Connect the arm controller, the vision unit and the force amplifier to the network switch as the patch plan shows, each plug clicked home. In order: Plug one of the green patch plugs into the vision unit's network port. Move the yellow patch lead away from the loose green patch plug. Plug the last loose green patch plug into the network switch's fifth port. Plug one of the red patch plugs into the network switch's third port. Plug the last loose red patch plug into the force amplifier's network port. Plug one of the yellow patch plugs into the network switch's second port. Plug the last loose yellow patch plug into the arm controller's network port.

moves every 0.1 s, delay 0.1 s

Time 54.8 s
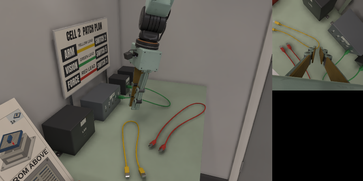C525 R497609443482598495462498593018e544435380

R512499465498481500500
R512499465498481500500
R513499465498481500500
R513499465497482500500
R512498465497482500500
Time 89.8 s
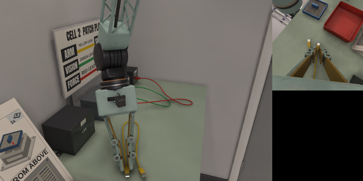C525 R489625378512593466401508487014e513442367

R502502497509499505500
R501503498510499506500
R502502497510499506500
R502503497508500504500
R501504498504500502500
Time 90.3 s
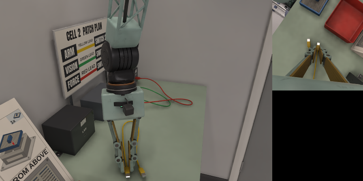C525 R490626377503598480401501487014e516434361

R500506499
R500498499500500500500
R500488499
R500479499
R500476500
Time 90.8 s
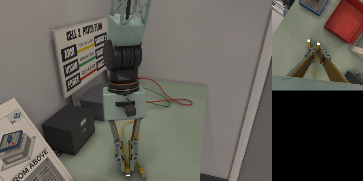C525 R490623376501599485401499487014e517431358

R500482500
R500489501
R500495500
hold
hold
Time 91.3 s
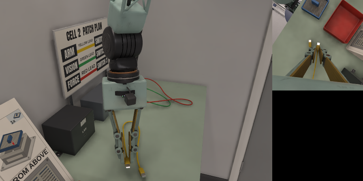C525 R490616376501599484401499487014e521425354

hold
R499500505500503500490
R499499510500506500500
R499499516500511500500
R499498520500515500500
R499498523501517500500
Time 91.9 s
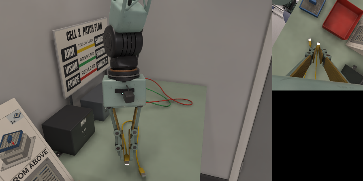C525 R490616380500599484400500496013e522426356

R499497524501518501500
R498496526501519501500
R499496526501519500500
R499497526501519500500
R499497526501520500500
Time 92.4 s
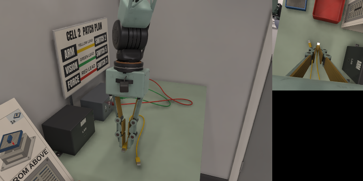C525 R489614393495599485404500529013e527427361

R499497527501519500500
R498497526501519500500
R499497525501519500500
R499497525501519501500
R499497525501519501500
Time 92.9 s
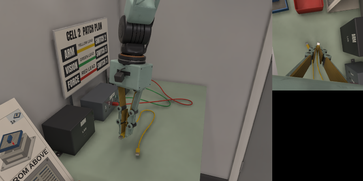C525 R489612406491599487421500561013e531429366

R499498526501519500500
R498498526501520500500
R498498526501520500500
R499497526501519500500
R499497525501519500500
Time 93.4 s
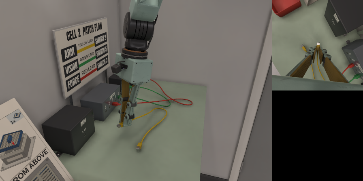C525 R488611418487599491444500583013e534431370

R498498525501519501500
R498499525501519501500
R498500526501519500500
R498500526501519500500
R499500526501519500500
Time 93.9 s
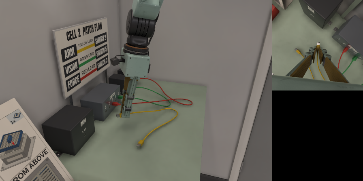C525 R488610433485599496480501598013e536433374

R499500527502519500500
R499500527502519500500
R499500526501519500500
R498502524501518500500
R495506522501516500500
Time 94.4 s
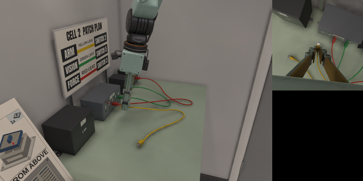C525 R487610446485599501511500599013e537437378

R491513517502511500500
R488517512502506500500
R489516506502503500500
R492510503
R496504500
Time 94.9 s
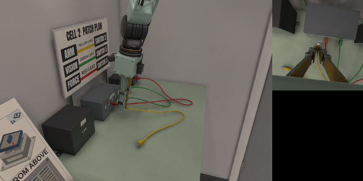C525 R483617455486599505532500595013e533444383

R499502500
hold
hold
R500500500499500500500
hold
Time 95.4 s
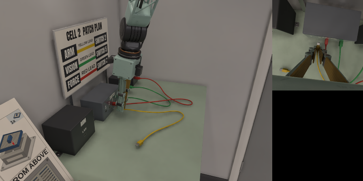C525 R482618455486599506532499595013e532445383

hold
hold
hold
hold
R495499501
R490499503
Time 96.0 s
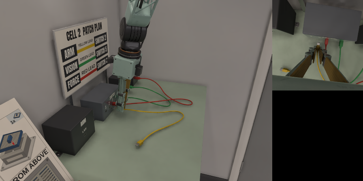C525 R482618455486599505532500595013e532445383

R488499504
R489499505
R491499504
R491500503501500501500
R491501502
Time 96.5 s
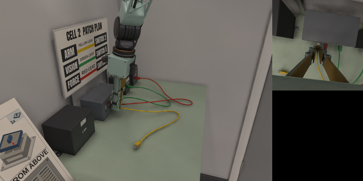C525 R476617457486599505532500595013e529447384

R490500503
R489499503
R488499504
hold
R492500503
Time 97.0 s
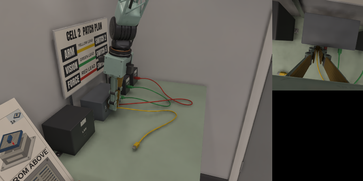C525 R473617458488599505532500595013e527449384

hold
hold
R497499501
R501499499
R502499499
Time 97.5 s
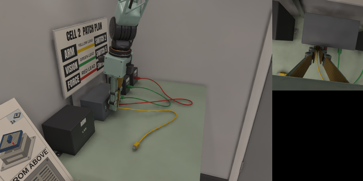C525 R474617458486599506532499595013e527448384

hold
hold
R499499498500500501514
R500499498500500501505
hold
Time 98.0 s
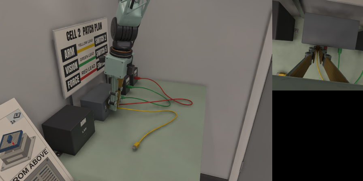C525 R474618458486599506533499594013e527448383

hold
hold
hold
R501496500
R502488500
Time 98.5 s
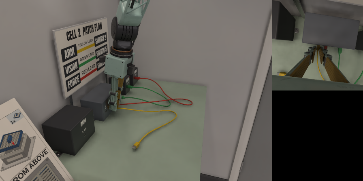C525 R474617457486599506533499594018e528447383

R504481496500497501500
R507480489500493501500
R509485483499488500500
R508492480499484500500
R508498477499483501500
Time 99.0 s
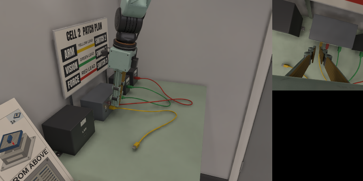C525 R477609452484599504521499598018e531441379

R509500476499482501500
R510499476499482501500
R510499475499482500500
R509499475499482500500
R508499475498481500500
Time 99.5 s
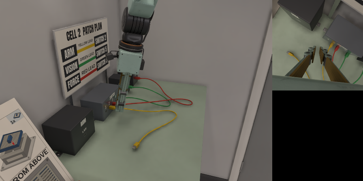C525 R482608440482598500488498599018e535435376

R509500476498481500500
R509501477498482501500
R509500476498482501500
R510500476498482500500
R510500475498482500500
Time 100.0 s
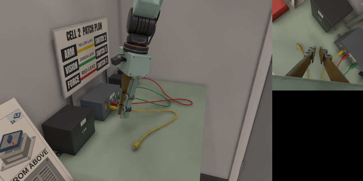C525 R486608427482598493456499590018e537432373

R510499475499482500500
R510499475498482500500
R509498475498482500500
R509499476498482500500
R508499475498482500500
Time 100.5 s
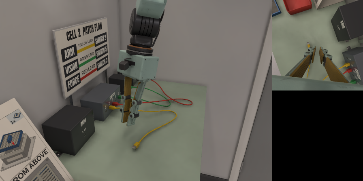C525 R491608415484598487431499573018e538428369

R508499477498483500500
R507500480499484500500
R506499483499486500500
R505499486499489499500
R504499490499492499500
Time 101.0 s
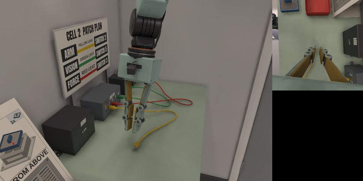C525 R495607403489598482412498547018e537426366

R503499493499495500500
hold
hold
hold
hold
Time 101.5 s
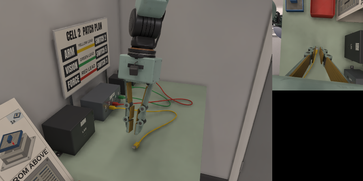C525 R496607401490598480409499542018e537425365

hold
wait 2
R502505503497500500500
R504510507494501499500
R506516513491502499500
R506518514489503500500
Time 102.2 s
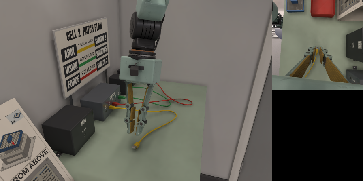C525 R497610403491596475410502543018e537428369

R506520513491502500500
R504521508495501500500
R501518502
R501516501
R501513500
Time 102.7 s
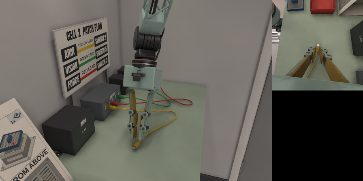C525 R499620407490593465411508544018e536441382

R501512500
R501509500
R501508500
R501504500
hold
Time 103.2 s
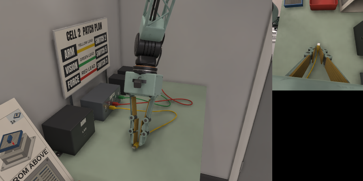C525 R500625407490593465411507544018e535445385

hold
hold
R500501500500500500494
hold
R500500500
hold
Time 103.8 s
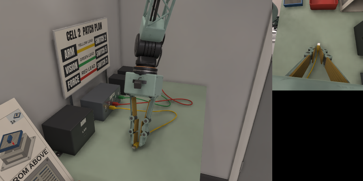C525 R500625407490593465411507544016e535445385

hold
R499501499503500500500
R499501498506500499500
R499501497510500499500
R500502497512500498500
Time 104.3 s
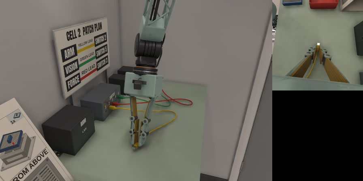C525 R500625407490595469411505545014e535443383

R500502497511500498500
R499503498509499498500
R499504499505499499500
R499505499
R500499500500500500500
